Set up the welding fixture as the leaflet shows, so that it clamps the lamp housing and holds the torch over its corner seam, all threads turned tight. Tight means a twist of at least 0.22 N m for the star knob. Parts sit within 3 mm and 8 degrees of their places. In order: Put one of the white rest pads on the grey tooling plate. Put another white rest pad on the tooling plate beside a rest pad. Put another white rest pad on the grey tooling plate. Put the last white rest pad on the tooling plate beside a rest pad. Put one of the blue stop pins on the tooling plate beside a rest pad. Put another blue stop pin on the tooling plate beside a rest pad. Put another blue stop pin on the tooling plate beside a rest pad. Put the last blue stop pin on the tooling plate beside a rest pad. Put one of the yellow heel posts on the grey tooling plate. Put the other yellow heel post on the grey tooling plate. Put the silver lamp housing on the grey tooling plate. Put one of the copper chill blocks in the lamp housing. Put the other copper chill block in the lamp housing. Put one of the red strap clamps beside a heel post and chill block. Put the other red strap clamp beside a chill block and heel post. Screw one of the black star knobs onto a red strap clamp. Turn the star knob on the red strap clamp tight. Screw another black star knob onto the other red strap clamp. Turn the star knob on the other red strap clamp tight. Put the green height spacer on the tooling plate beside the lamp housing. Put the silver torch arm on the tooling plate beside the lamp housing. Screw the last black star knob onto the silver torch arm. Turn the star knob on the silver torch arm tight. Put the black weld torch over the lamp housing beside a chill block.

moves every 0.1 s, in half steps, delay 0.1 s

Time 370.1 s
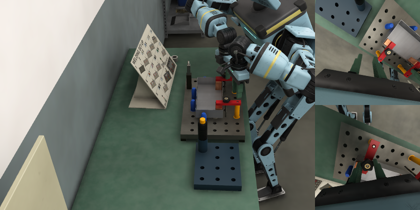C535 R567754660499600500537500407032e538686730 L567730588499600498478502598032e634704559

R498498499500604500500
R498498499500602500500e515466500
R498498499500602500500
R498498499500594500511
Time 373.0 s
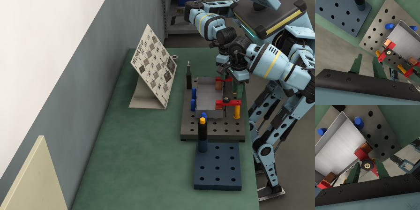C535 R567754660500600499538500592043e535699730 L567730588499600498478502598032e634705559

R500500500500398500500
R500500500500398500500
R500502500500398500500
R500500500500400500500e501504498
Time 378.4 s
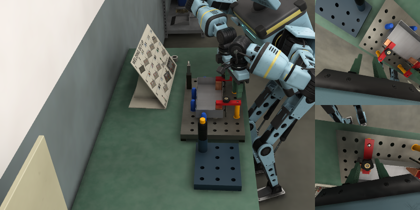C535 R567754660499600500542500409043e538687730 L567730588499600498478502598032e634704559

R500500500500400500500
R500500500500398500500
R500500500500398500500
R500500500500400500500
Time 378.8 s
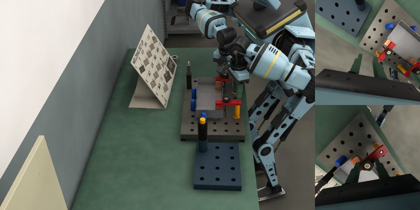C535 R567754660500600499594500465043e536692730 L567730588499600498478502598032e634704559

R500500500498400499500
R500500500500400500500e496510500
R502500501500400500500
R503500499500398500500
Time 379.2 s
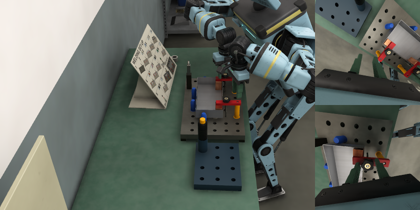C535 R567754660500600499592500540043e535696730 L567730588499600498478502598032e634704559

R500500500500398500500
R500500500500400500500
R500500500500398500500
R500502500500400500500
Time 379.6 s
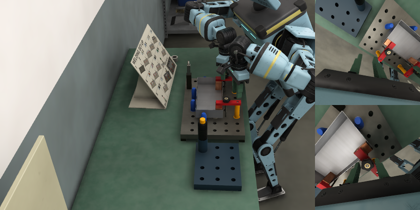C535 R567754660500600500538500593043e535700730 L567730588499600498478502598032e634704559

R500502500500400500500
R500500500500398500500e500504500
R500500500500400500500
R500500500500398500500
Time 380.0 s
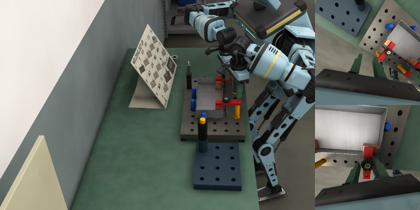C535 R567754660500600500472500596043e534701730 L567730588499600498478502598032e634704559

R500500500500398500500
R500500500500406500500
R500500500500442500500
hold
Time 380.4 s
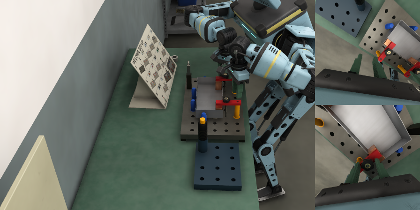C535 R567754660500600500411500546043e534704729 L567730588499600498478502598032e634704559

hold
R500500500500500500478
hold
hold
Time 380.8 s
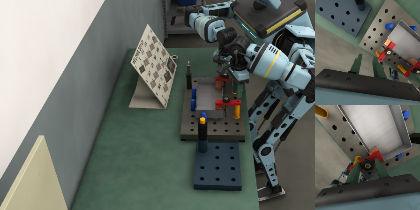C535 R567754660500600500410500543036e534704729 L567730588499600498478502598032e634704559

hold
hold
hold
R500500500500544500500
R501500498500586500500
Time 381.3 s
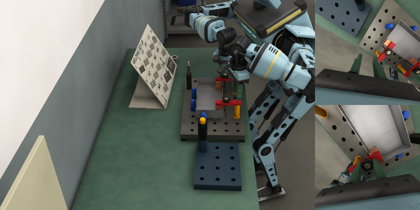C535 R567754660500600500416500555032e534703729 L567730588499600498478502598032e634704559

R501500498500600500500
R501500498500602500500
R500500500500602500500e501482503
R500500500500600500500
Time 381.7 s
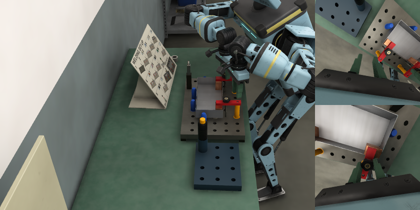C535 R567754660500600500477500597032e534701730 L567730588499600498478502598032e634704559

R500500500500602500500
R501500498500602500500
R501500498500602500500
R501500498500600500500
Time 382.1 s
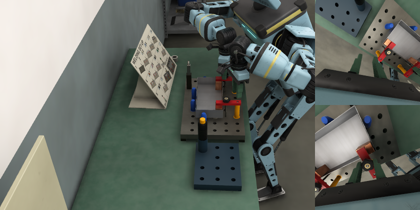C535 R567754660500600500552500585032e535698730 L567730588499600498478502598032e634704559

R500500500500602500500
R500500500500600500500
R500500500500600500500e504478500
R500500500500602500500
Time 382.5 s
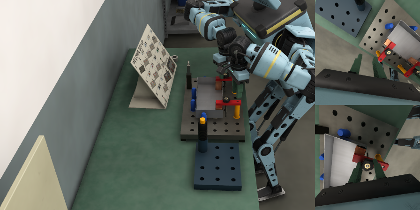C535 R567754660500600499597500525032e535695730 L567730588499600498478502598032e634704559

R501500498500602500500
R500500500500602500500
R500500500500602500500
R500500500500600500500
